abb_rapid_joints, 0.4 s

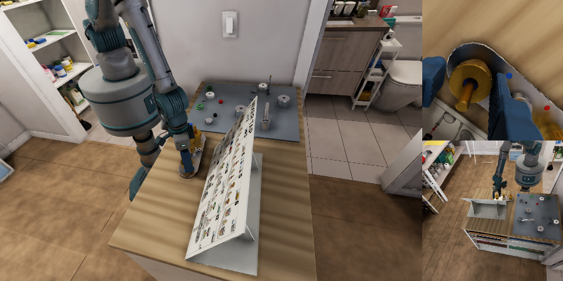R joints 38 48 109 0 24 -68, 437 -316 47, 0 1 -100, -50 87 1, 54. Torso joints 305. Base. Camera 694 -761 615, -23 68 -70, 97 24 -8
MoveAbsJ [37.9,47.8,108.6,0.5,23.8,-68.4], vmax, fine, tool0;
g_MoveTo 53.6;
Set_torso [305.0];
Set_base [0.0,0.0,0.0];

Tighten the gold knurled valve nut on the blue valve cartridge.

MoveAbsJ [38.8,47.6,109.1,0.2,23.5,-87.0], vmax, fine, tool0;
